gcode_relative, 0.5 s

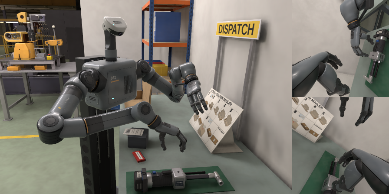R 511 -90 1022, 14 9 -99, 82 54 17, 57, tips 17 11 124, 27 84 125, 6 84 125, -16 84 121. L 562 51 1169, 53 0 -85, -31 93 -19, 63, tips 16 -7 124, 27 -86 125, 6 -87 125, -16 -87 121. Base. Camera 898 -812 1522, -57 76 -31, 80 60 1

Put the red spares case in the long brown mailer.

T1 G91 G1 X0.0 Y0.0 Z0.0 A0.0 B0.0 C0.0 S57.0
T2 G91 G1 X-92.9 Y-30.6 Z-85.8 A11.5 B10.4 C-18.9 S63.0
